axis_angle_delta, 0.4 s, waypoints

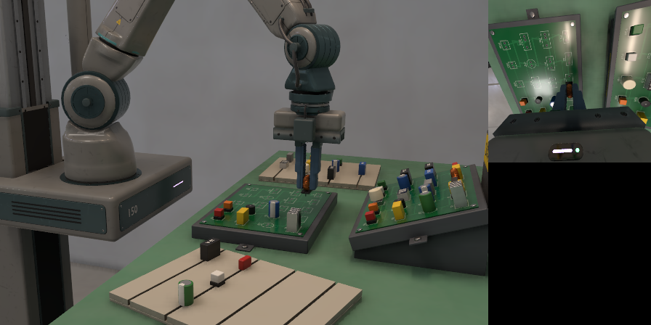R 511 -65 77, 0 0 -100, 100 0 0, 11. Camera 699 -937 327, -32 92 -24, 94 33 1

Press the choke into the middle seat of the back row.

position: 0.0 0.5 -2.5; rotation: -0.06 0.03 -1.00 0.2; gripper: 0.0
